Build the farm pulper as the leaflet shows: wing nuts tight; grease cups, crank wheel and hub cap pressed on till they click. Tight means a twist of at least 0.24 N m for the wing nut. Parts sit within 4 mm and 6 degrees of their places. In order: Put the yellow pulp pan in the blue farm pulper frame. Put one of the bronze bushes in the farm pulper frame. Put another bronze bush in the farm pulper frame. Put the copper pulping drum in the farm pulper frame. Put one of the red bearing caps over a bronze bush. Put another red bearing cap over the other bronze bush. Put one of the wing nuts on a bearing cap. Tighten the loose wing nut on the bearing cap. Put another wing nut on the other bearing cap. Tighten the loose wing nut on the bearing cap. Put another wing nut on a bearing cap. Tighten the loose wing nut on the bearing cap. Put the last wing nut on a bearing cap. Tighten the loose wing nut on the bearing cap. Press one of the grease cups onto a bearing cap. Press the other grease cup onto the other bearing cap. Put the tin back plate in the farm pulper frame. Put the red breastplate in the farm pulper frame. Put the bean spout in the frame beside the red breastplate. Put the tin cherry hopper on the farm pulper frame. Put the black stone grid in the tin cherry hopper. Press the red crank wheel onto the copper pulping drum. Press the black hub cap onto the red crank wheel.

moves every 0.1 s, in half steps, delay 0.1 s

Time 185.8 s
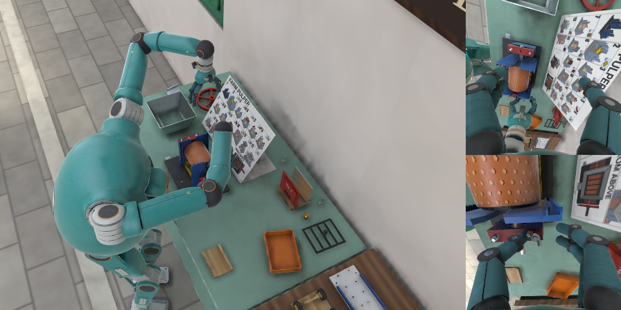C551 R502858522500600500589500545043t500468646i512528647m488528646e490797448 L483808579500600500580500560116t500567645i512434646m488434646e417768610

R515502520
R519502515t500504499
R522502510t500505499
R520502505t500506499
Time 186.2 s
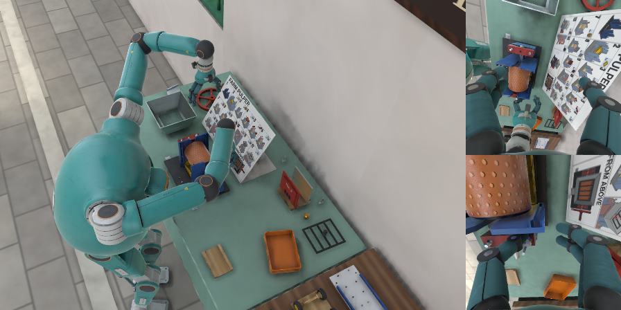C551 R504858526499600500589501545044t500467646i512528647m488528646e488798453 L483809579500600500580500560116t500567645i512434646m488434646e418768610

R520500500t500508499
R518500499
R514500498t500511498
Rt500512498
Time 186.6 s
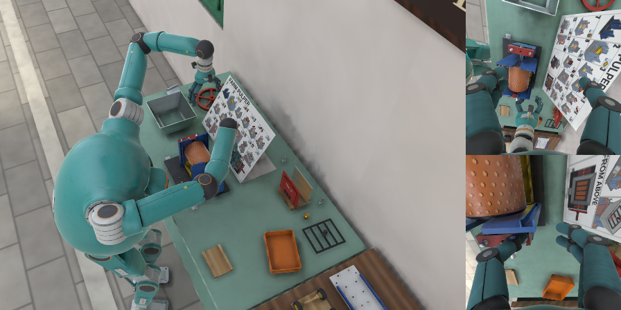C551 R506858527499600500589501545047t500464646i512528647m488528646e487798455 L483809579500600500580500560116t500567645i512434646m488434646e417768610

Rt500514497
Rt500515497
R505500498t500516497
R493500497t500517496
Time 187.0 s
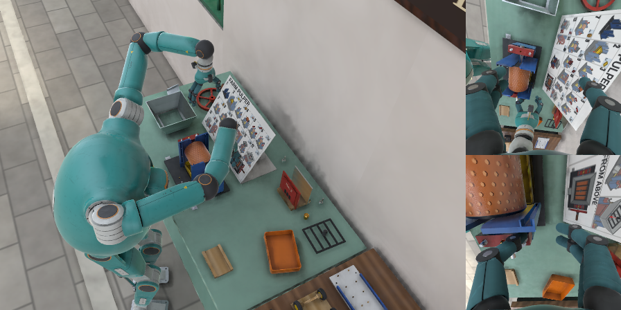C551 R506858527499600500589501545045t500466646i512528647m488528646e487798455 L483809579500600500580500560116t500567645i512434646m488434646e418768610

R488492497t500516496
R493472497
R498448495
R497428497t500499501
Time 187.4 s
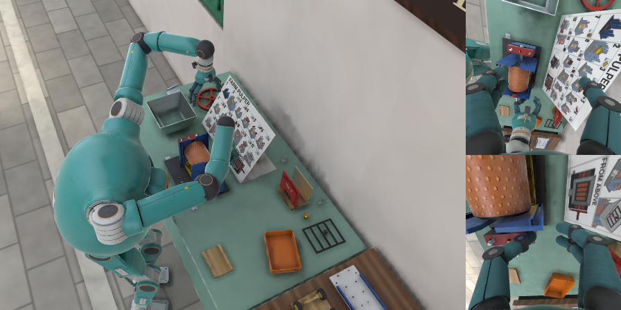C551 R504854526500600500589500545030t500481643i512528647m488528646e488797453 L483809579500600500580500560116t500567645i512434646m488434646e418768610

R496426485t500491502e504454486
R496444459t500490503
R501468428t500492502
R506492398
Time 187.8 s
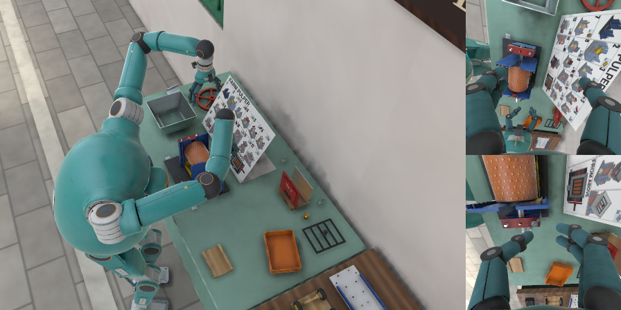C551 R503841521500600500589500545037t500474645i512528647m488528646e489788449 L483809579500600500580500560116t500567645i512434646m488434646e417768610

R509504383t500498500
R507510382e524506384
R503512385t500499500
R500514384
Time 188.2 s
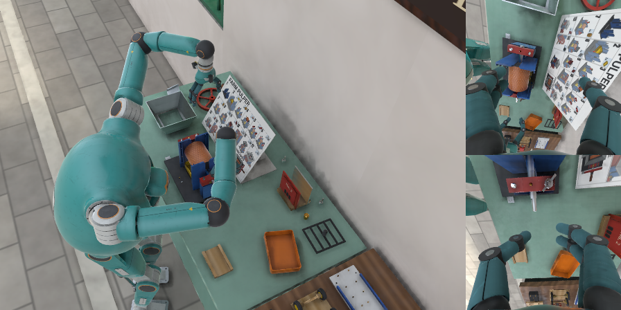C551 R504841496501600501589499545040t500471645i512528647m488528646e496789425 L483809579500600500580500560116t500567645i512434646m488434646e417768610

R499514381
R499516375
R502516374
R505514377
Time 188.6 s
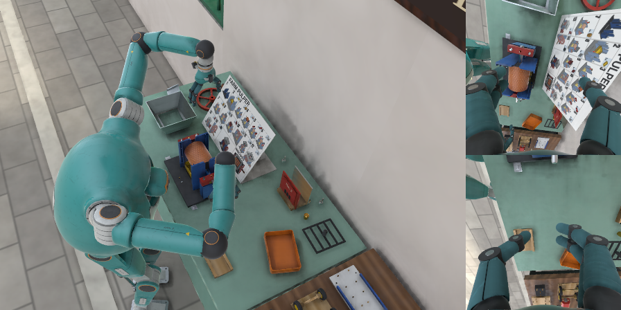C551 R504845470500600501589499545040t500471645i512528647m488528646e495792399 L483809579500600500580500560116t500567645i512434646m488434646e417768610

R506512380e457496391
R506514384
R503514385
R502514378
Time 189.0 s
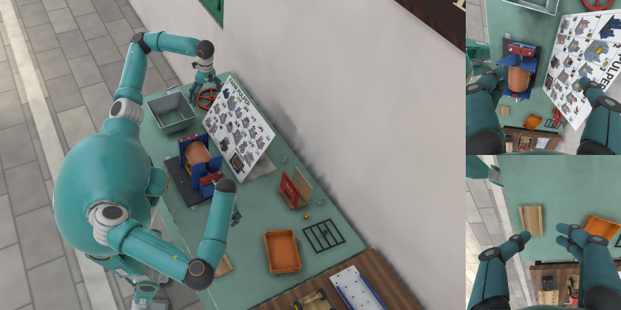C551 R505848444500600501589500545040t500471645i512528647m488528646e485793375 L483809579500600500580500560116t500567645i512434646m488434646e417768610

R502514374
R503514376
R504512379
R500510382
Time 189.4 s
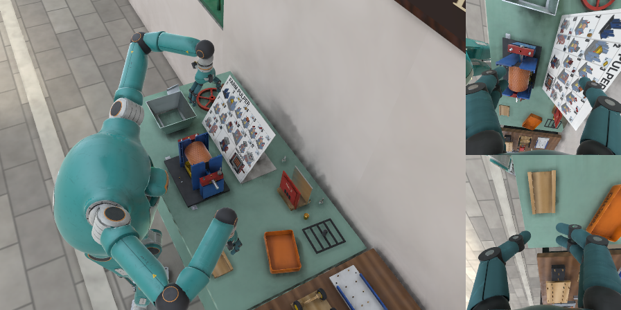C551 R505851417500600500589500545040t500471645i512528647m488528646e469791355 L483809579500600500580500560116t500567645i512434646m488434646e417768610

R500508393
R502508407e440472468
R502508431e460480482
R502504466
